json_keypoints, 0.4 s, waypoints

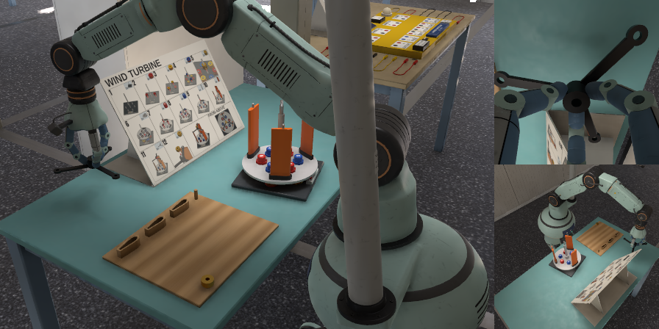R 592 84 130, 1 0 -100, 88 -47 1, 22, tips 0 -19 146, 16 9 146, -16 9 147. Base. Camera -242 794 713, 44 -75 -50, -86 -50 0
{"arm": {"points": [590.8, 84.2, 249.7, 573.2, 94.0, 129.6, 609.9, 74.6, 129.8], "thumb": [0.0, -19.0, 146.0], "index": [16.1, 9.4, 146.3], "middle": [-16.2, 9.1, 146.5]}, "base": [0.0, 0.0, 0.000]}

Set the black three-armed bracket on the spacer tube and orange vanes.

{"arm": {"points": [469.7, 55.6, 323.9, 458.5, 63.7, 204.0, 479.8, 47.0, 203.9], "thumb": [0.0, -7.0, 140.8], "index": [-0.2, -0.4, 136.9], "middle": [0.3, -0.6, 137.0]}}
